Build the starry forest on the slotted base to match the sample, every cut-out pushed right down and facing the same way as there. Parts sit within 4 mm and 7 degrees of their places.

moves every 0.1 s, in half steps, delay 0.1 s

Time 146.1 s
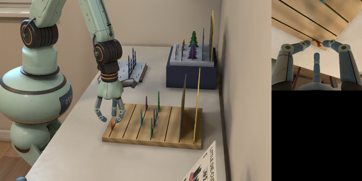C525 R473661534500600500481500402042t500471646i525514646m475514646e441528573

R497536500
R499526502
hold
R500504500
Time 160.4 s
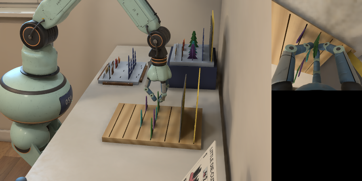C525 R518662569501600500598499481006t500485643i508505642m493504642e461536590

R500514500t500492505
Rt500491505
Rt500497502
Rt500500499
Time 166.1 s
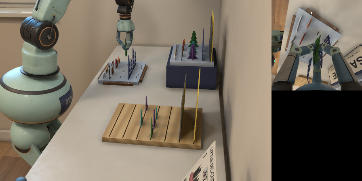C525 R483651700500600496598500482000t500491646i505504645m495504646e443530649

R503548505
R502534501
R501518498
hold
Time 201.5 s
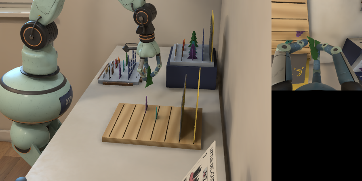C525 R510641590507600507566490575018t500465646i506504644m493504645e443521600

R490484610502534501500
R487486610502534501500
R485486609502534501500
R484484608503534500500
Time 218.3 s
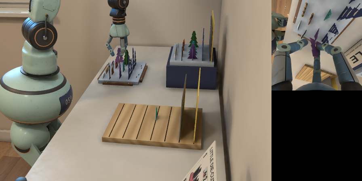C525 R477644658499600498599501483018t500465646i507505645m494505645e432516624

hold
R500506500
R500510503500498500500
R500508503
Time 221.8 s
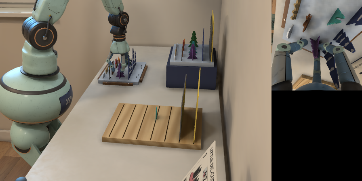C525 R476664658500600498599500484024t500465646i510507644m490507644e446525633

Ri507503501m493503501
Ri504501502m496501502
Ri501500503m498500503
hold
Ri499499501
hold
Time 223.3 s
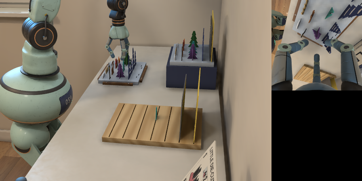C525 R477643655500600498599500486050t500467646i528517647m472516647e431515622

R505482409500472500500
R510496403498466499500
R514506404498464499500
R518510409498462499500
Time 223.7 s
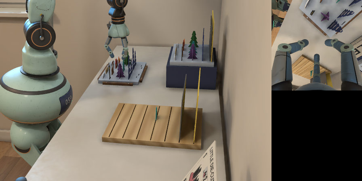C525 R478638636501600499600499506050t500467646i529517647m472516647e423512613

R517512417498462499500
R517512422498464499500
R517512422498464499500
R519510426498462499500
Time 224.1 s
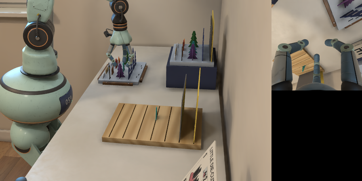C525 R481640617502600500594499534050t500467646i529517647m472516647e424512610

R523510427498462499500
R526512430498462499500
R528510431498462499500
R528510431500464500500
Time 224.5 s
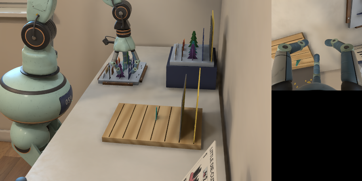C525 R486642601502600501581498559050t500467646i529517647m472516647e428514606

R530510431500464500500
R535510432498464499500
R537510429498462499500
R540512426500462500500
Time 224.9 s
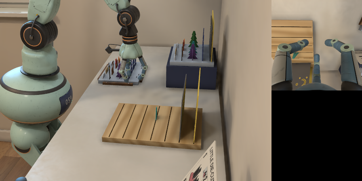C525 R492645586502600502562497579050t500467646i529517647m472516647e436517601

R548512423500464500500
R555514421498464499500
R558516421498466499500
R557518425498470499500
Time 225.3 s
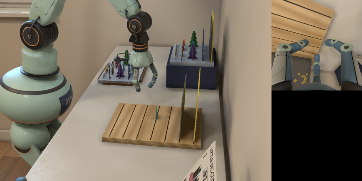C525 R503647569501600503537496593050t500467646i529517647m472516647e445524593

R549524437498478499500
R539532455498486499500
R524534473498494499500
R510530488498498499500
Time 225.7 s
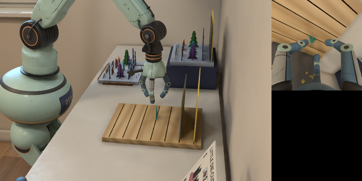C525 R513653555501600504520496598050t500467646i529517647m472516647e455533584

R503518497
hold
R502500501500500500500
hold
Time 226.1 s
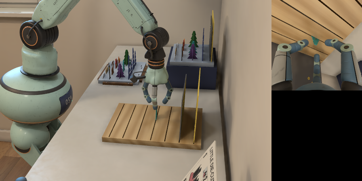C525 R515657554501600503519497598050t500467646i529517647m472516647e457536583

R500500500
hold
R500512500
R500526500
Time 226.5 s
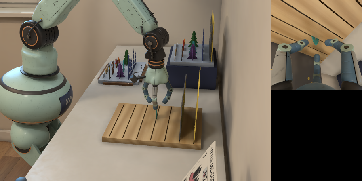C525 R515657554501600503519497598050t500467646i529517647m472516647e458536583

R502538501
R500546503
R502540501
R500528500
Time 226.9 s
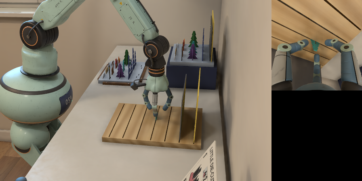C525 R515666554500600503519497598050t500467646i529517647m472516647e461540581

R501514498
hold
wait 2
Ri494496502m507496502
Ri492495501m508495501
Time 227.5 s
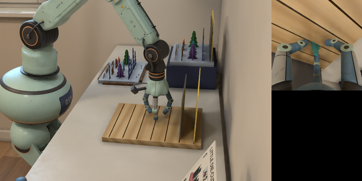C525 R515668554501600503519497598050t500467646i529517647m472516647e463542580

Ri491495500m509495500
Ri489494498m511494498
Ri489494497m511494497
Ri489494497m511494497
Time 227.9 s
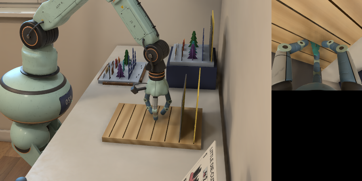C525 R515668554501600503519497598035t500467646i519511647m482511647e463542580

Ri490494497m511494496
Ri490494496m510494496
Ri490494496m509495496
Ri489495495m511494495
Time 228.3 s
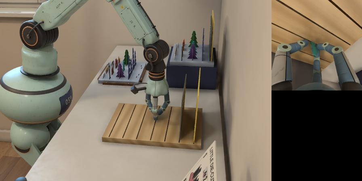C525 R515668554501600503519497598018t500467646i508504644m493503644e463542580

Ri487496494m513496493
Ri485498492m515498492
R500498500i482500490m518499490
R500494500i481502490m519501490
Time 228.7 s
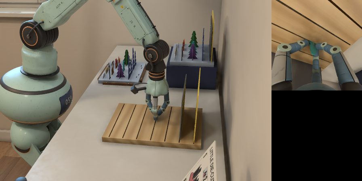C525 R515668554501600503519497598015t500467646i507501644m494500644e463542580

R499488502m519502490
R499482502
R497478500
R498478499
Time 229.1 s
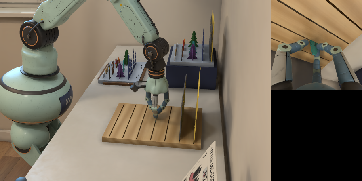C525 R515666554501600503519497598016t500467646i507504645m494503645e461541581

R500478500
hold
R500496500
hold
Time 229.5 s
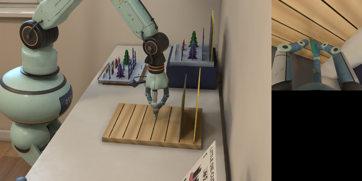C525 R515662554501600503519497598016t500467646i507504645m494504645e460538582

hold
R496482505
R487466512500502500500
R468462533500508500500
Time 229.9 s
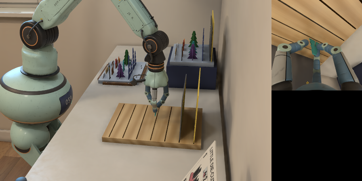C525 R514659555501600503519497598016t500467646i507504645m494504645e459537582

R451466553500512500500
R438474568500518500500
R431484580500526500500
R430488587500532503500
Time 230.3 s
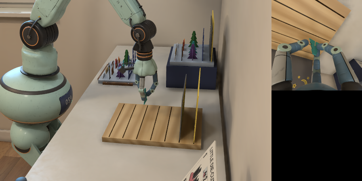C525 R503652567502600503530497595016t500467646i507504645m494504645e450527589

R433488590500534503500
R443488588502536501500
R454490584502536501500
R461492582502538501500
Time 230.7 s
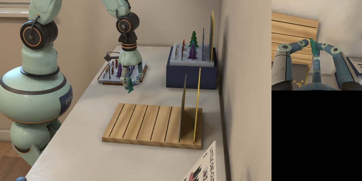C525 R489650586502600502554497584016t500467646i507504645m494504645e439519599

R462494584500538503500
R468494583500538503500
R472494584500538500500
R476494583500536500500
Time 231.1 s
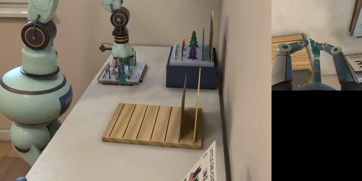C525 R482648605502600500576499565016t500467646i507504645m494504645e432515606

R479494582502536501500
R481494586502538501500
R482492591502538501500
R488490590502538501500
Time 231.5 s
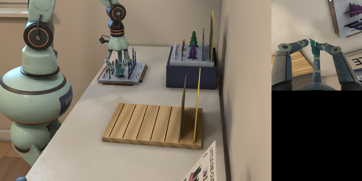C525 R477647623502600499591499541016t500467646i507504645m494504645e428513611

R492488591502538501500
R497490598502536501500
R500490603502536501500
R506488609502536501500
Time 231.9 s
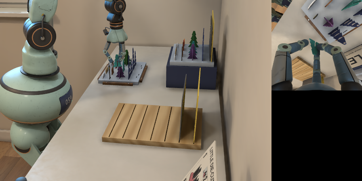C525 R475645644501600498599499514016t500467646i507504645m494504645e428513617

R511488610504532501500
R515490605504528501500
R518496598502522501500
R519508579502516501500
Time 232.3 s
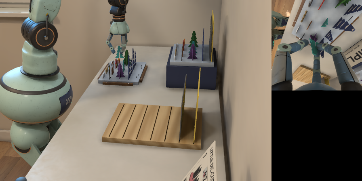C525 R477642667500600498600500490016t500467646i507504645m494504645e432516626

R517520563502510501500
R512526535503504500500
R507528514
R502518501
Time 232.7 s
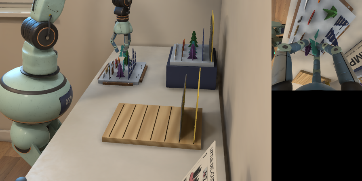C525 R481647678499600499599500484016t500467646i507504645m494504645e438521635

R500508500500500500500
hold
hold
R500504500501498498500
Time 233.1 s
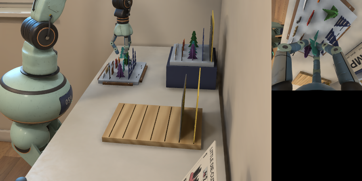C525 R481648678499600499599500484016t500467646i507504645m494504645e440522636

R500510500
R500512500
R502508501
R500506500
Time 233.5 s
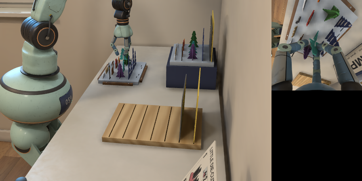C525 R481650678500600499599500485016t500467646i507504645m494504645e440523637

R500508500
R500510500
R500514500
R498518499
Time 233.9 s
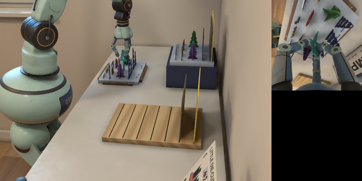C525 R481652678500600499599500485016t500467646i507504645m494504645e441524637

R500524500
R502524501
R500522500
R499516502
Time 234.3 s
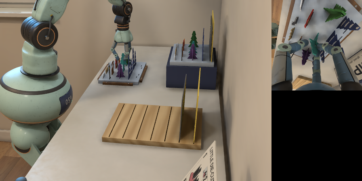C525 R481657678500600499599500485016t500467646i507504645m494504645e444526639

R499512502
hold
hold
hold
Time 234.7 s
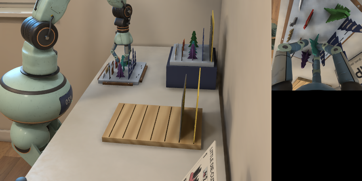C525 R480659679500600499599500485016t500467646i507504645m494504645e445527641

hold
R500508500
R501518498502498501500
R501524498
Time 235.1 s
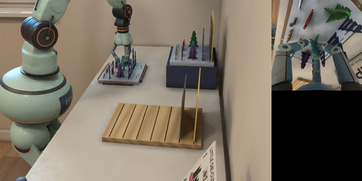C525 R480660679500600499599500485016t500467646i507504645m494504645e445527641

R501526498
R501524498
R501516498
R501508498
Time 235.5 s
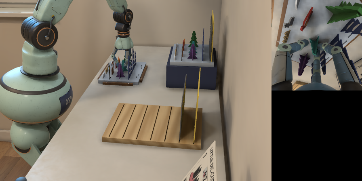C525 R481666678499600500599501486016t500467646i507504645m494503645e448530643

hold
R500504500
hold
Ri501502498m498503499
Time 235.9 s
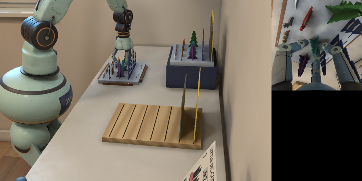C525 R481666678499600500599501486016t500467646i507504645m494503644e449531643

Ri507504500m493504500
Ri507504500m493504500
Ri507504499m493504499
Ri506504501m492504502
